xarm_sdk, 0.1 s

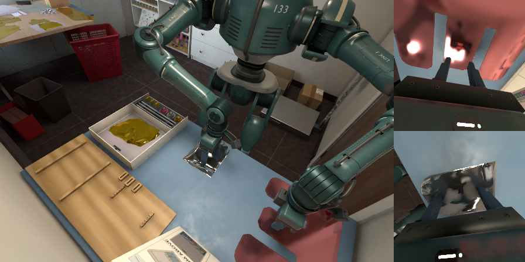R 400 20 793, 0 1 -100, 99 -12 0, 85. L 534 289 828, 0 1 -100, 99 -15 0, 40. Base. Camera 820 120 1371, -63 -25 -74, -45 89 8
right.set_servo_cartesian([400.5, 19.6, 793.5, 179.9, -0.4, 83.0])
right.set_gripper_position(655)
left.set_servo_cartesian([534.0, 289.0, 827.5, -179.7, -0.5, 81.3])
left.set_gripper_position(312)
base.move(0.0, 0.0, 0.0)

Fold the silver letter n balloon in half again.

right.set_servo_cartesian([386.6, 21.3, 790.5, 179.9, -0.4, 101.0])
right.set_gripper_position(656)
left.set_servo_cartesian([534.4, 289.2, 827.4, -179.7, -0.5, 81.3])
